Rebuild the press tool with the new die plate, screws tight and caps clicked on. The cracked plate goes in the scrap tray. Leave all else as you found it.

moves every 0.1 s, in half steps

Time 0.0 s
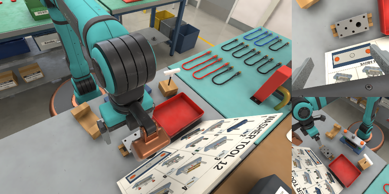C551 R493600296500600500585500553110

R498498501500500500460
R499496507500500500460
R501496513500500500460
R503496526500498500477
R505494536
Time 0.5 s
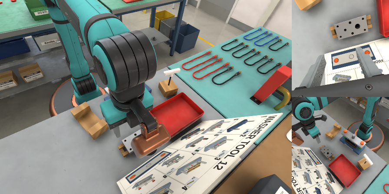C551 R494600299500600500585500553060

R506494552
R508492567500498500500
R510492582500496500500
R513490596500494500500
R514490605500494500500
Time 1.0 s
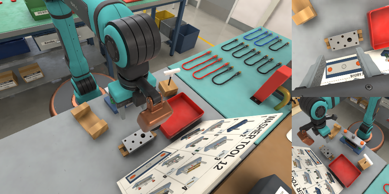C551 R496599314500600500583500556060

R515488611499494498500
R514488614
R515488616502494499500
R515488616502494499500
R515488616502494499500
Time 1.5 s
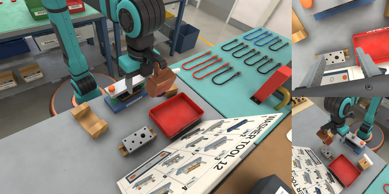C551 R499597335500600499581500559060

R514488617500494500500
R514488617
R515490616502494499500
R515490611502494499500
R514488605
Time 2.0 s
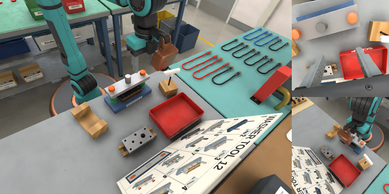C551 R502595359500600499579500562060

R513488596502496499500
R510490582502496499500
R509492568
R506496552
R503496537500498500500
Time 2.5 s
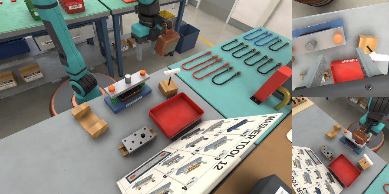C551 R505594375500600499577500564060

R499496523
R498496513
hold
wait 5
R497496502
hold
